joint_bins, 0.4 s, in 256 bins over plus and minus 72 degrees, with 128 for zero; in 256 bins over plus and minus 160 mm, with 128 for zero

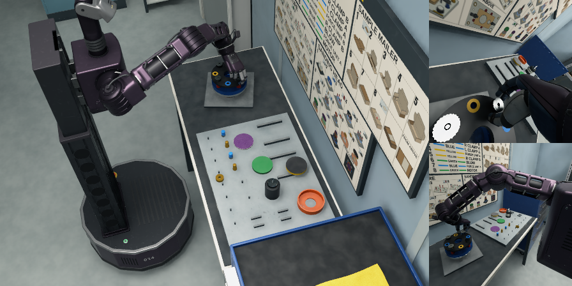R joints 107 -16 -140 64 -71 81 -40, 539 29 117, 0 0 -100, 30 -95 0, 34, tips 13 15 105, 20 62 105, 5 63 105, -8 34 50, -18 34 45. Torso joints 589. Base. Camera 129 -1400 1577, 12 61 -78, 96 -28 -7

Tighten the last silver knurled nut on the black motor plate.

129 137 137 145 106 122 122 108 128 128 128 128 128 128 128 128 128 128 128 129 128 128 128 129 128 128 128
